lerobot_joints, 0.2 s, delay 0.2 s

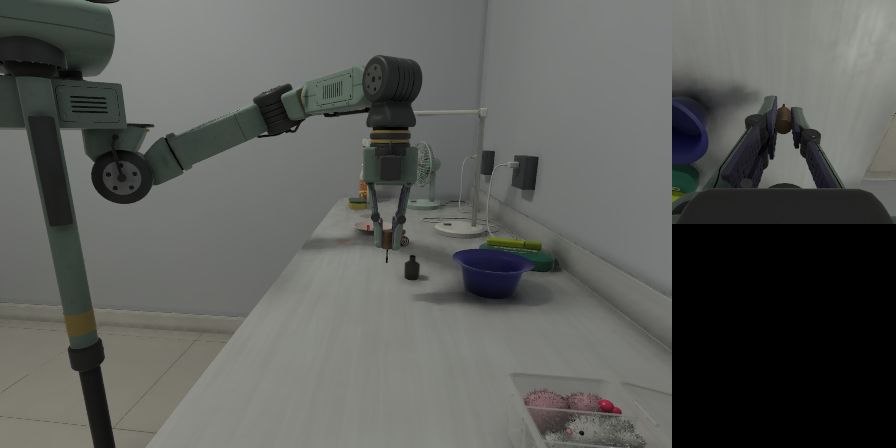R joints 15 113 93 81 66 91 -143, 533 -480 113, 0 0 -100, -73 68 0, 15. Torso joints 530. Camera 103 -905 275, 59 78 -23, 80 -61 0
{"j1.pos": 14.9, "j2.pos": 113.3, "j3.pos": 92.9, "j4.pos": 81.2, "j5.pos": 66.5, "j6.pos": 90.8, "j7.pos": -142.6, "grip.pos": 12, "t1.pos": 530.0}

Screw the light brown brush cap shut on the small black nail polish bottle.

{"j1.pos": 11.2, "j2.pos": 113.1, "j3.pos": 95.8, "j4.pos": 74.6, "j5.pos": 66.5, "j6.pos": 90.9, "j7.pos": -148.4, "grip.pos": 0, "t1.pos": 530.0}
